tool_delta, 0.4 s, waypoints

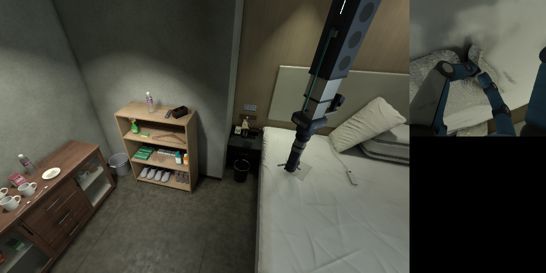R 932 1509 1446, 11 91 39, 23 -41 88, 7, tips 0 -12 147, 113 0 130, 0 11 147, -112 0 132. Base. Camera 1529, 0 60 80, 100 0 0

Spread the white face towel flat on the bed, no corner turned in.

R501499502500500500493t500508500i502500499m500489501r497500497 B500500500
